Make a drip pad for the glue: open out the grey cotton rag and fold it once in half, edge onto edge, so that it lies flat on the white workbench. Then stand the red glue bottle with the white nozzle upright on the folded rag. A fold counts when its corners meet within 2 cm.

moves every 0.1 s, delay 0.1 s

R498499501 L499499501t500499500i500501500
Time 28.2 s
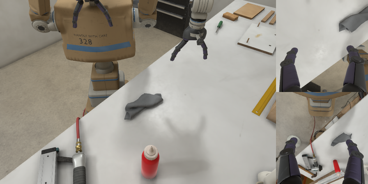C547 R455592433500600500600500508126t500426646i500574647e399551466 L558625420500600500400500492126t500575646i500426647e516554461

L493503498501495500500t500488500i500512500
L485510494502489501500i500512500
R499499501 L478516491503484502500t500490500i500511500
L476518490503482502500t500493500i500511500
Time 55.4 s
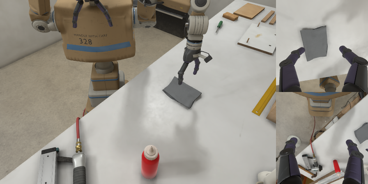C547 R455592433500600500600500508126t500426646i500574647e399551466 L557642405503599487425494435092t500555646i500446647e511565448

L482497470485513496500
L481497470485513496500
L481497469485513496500
L480498469485513497500e492503500
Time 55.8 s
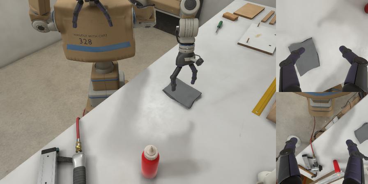C547 R455592433500600500600500508126t500426646i500574647e399551466 L551642394504595470415488449092t500555646i500446647e503567447

L481498470485513497500e497499502
L481497469485514496500e498500500
L481496469485513496500e499502498
L481497470485513496500e500505496
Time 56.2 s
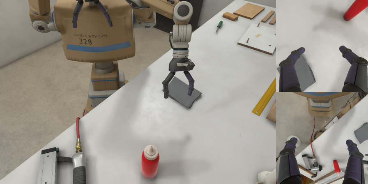C547 R455592433500600500600500508126t500426646i500574647e399551466 L542641378500586448405484472092t500555646i500446647e500567447

L481498469485513496500e501508493
L482498470485513496500
L482498469485513496500
L482497469485513496500
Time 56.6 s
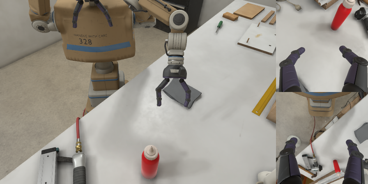C547 R455592433500600500600500508126t500426646i500574647e399551466 L536640366495576435402485490092t500555646i500446647e500570445

L482497469485514496500
L481498469484514497500
L482498468484513497500
L482498468485513496500
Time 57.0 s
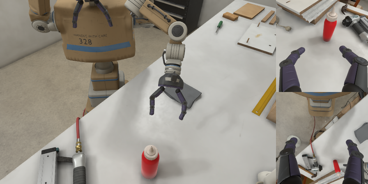C547 R455592433500600500600500508126t500426646i500574647e399551466 L527640351483560422401492515092t500555646i500446647e503575441

L483498471486512496500
L489498483491508498500
L495498494
hold
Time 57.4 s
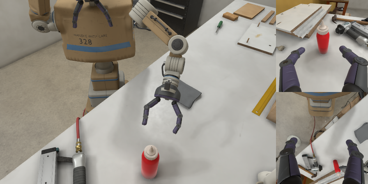C547 R455592433500600500600500508126t500426646i500574647e399551466 L521639339473546416405500531092t500555646i500446647e507582436

L499499502499500500500
hold
L499499501
L499499498
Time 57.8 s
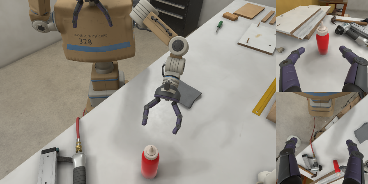C547 R455592433500600500600500508126t500426646i500574647e399551466 L521639339472545415405500532092t500555646i500446647e507583436

L495505488
L489513476e500526488
L486517469e500534486
L485517467e504536488
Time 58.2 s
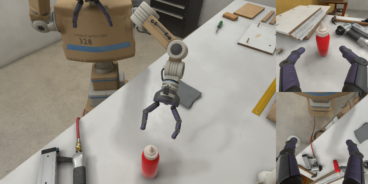C547 R455592433500600500600500508126t500426646i500574647e399551466 L519642334472545415405500532092t500555646i500446647e508587433

L488514472e509532491
L490512476e512531493
L492509481499499500500e512529492
L494507485e512527495
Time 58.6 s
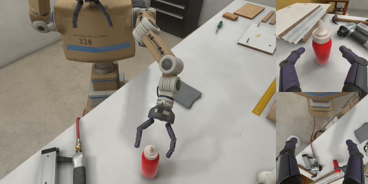C547 R455592433500600500600500508126t500426646i500574647e399551466 L514649322472546416405500532092t500555646i500446647e511600429

L495504492
hold
hold
Lt500493500i500504500
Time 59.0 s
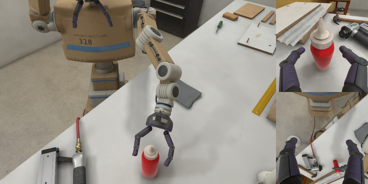C547 R455592433500600500600500508126t500426646i500574647e399551466 L513652317472546415405500531092t500555646i500446647e513606428

hold
Lt500495500i500504500
Lt500499500i500504500
Li500504500
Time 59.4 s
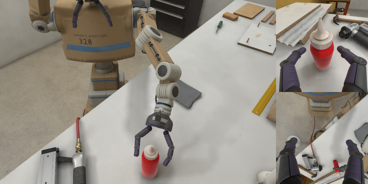C547 R455592433500600500600500508126t500426646i500574647e399551466 L513651317472545415405500531081t500548646i500450647e513606428

Lt500499500i500504500
Lt500497500i500505500
Lt500497500i500505500
Lt500497500i500505500
Lt500498500i500505500
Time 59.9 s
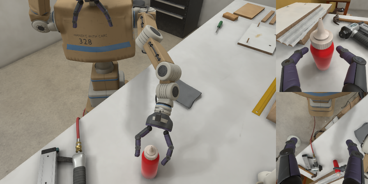C547 R455592433500600500600500508126t500426646i500574647e399551466 L513651317472545415405500531073t500546646i500456647e513606428

Lt500497500i500505500
Lt500496500i500505500
Lt500495500i500505500
Lt500495500i500505500
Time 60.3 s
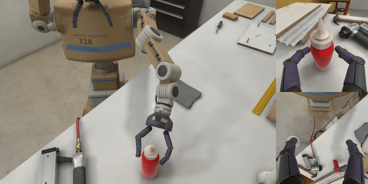C547 R455592433500600500600500508126t500426646i500574647e399551466 L513651317472545415405500531063t500542646i500462647e513606428

Lt500495500i500505500
Lt500495500i500505500
Lt500495500i500500499
Lt500493499i500512498
Lt500485496i500525493
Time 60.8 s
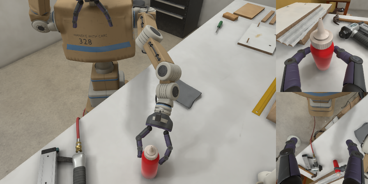C547 R455592433500600500600500508126t500426646i500574647e399551466 L513651317472545415405500531055t500536646i500464647e513606428

Lt500478494i500535489
hold
Lt500477494i500534488
hold
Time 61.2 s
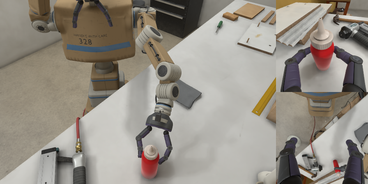C547 R455592433500600500600500508126t500426646i500574647e399551466 L513651317472545415405500531052t500535646i500467646e513606428

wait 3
L499497504
hold
L498498504
L498498503
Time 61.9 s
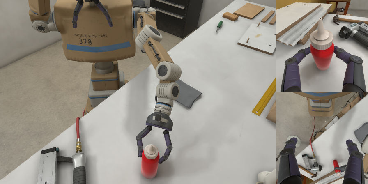C547 R455592433500600500600500508126t500426646i500574647e399551466 L513651317472545415405500531052t500535646i500467646e512606428

hold
L499496502
L499486503
L500473504
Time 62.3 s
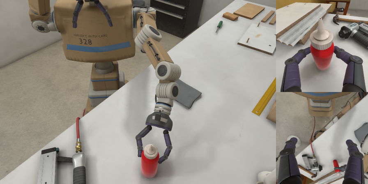C547 R455592433500600500600500508126t500426646i500574647e399551466 L513651318472545415405500531052t500535646i500467646e512605428

L503469514500501500500
L509474526500502500500
L515483538500503500500
L519492545500504499500
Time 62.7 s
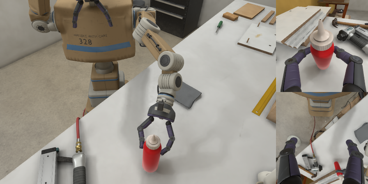C547 R455592433500600500600500508126t500426646i500574647e399551466 L515641322471545415405500532052t500535646i500467646e509597430

L521497549501504500500e500485505
L520498548501504500500e507488504
L522498548500504500500e516485505
L522498549500504500500e526479508
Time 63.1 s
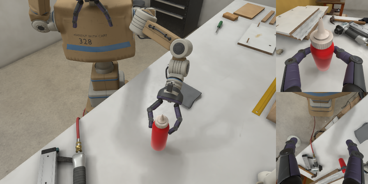C547 R455592433500600500600500508126t500426646i500574647e399551466 L523640341468545417407500536052t500535646i500467646e506590432

L521497549501504500500e534475511
L520498549501505500500e538476514
L520498550501505500500e543474519
L520498550501505501500e547475524
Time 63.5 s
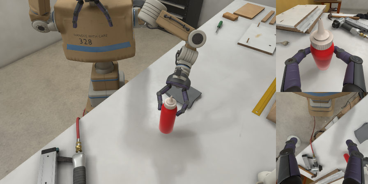C547 R455592433500600500600500508126t500426646i500574647e399551466 L531639357465545418408501539052t500535646i500467646e517580437

L520498549501505501500e547477528
L520498549501505500500e546481531
L520498549501505500500e546483536
L520498549500504500500e546486541
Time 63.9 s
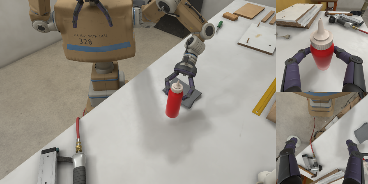C547 R455592433500600500600500508126t500426646i500574647e399551466 L541639379461545420410501545052t500535646i500467646e535570448

L520498549500504500500e544489546
L519498549501505500500e540492549
L520498549501505500500e533496544
L520499548501504500500e528500543
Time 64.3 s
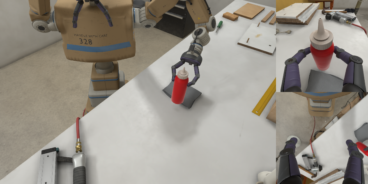C547 R455592433500600500600500508126t500426646i500574647e399551466 L550639399457545422413501549052t500535646i500467646e552564466

L517503541501504500500e523504534
L513508534
L508513522
L502517510
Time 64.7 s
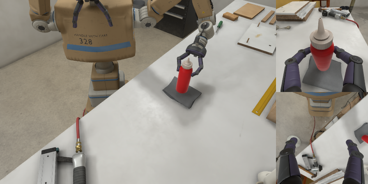C547 R455592433500600500600500508126t500426646i500574647e399551466 L557641415453545424415501553052t500535646i500467646e561565480

L499513503500501500500
hold
hold
hold
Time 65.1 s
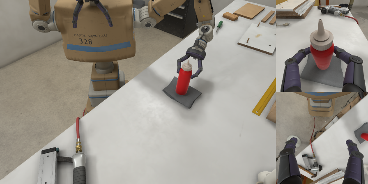C547 R455592433500600500600500508126t500426646i500574647e399551466 L558646418452545425416500554052t500535646i500467646e565568480

hold
hold
L499498500
L499498499
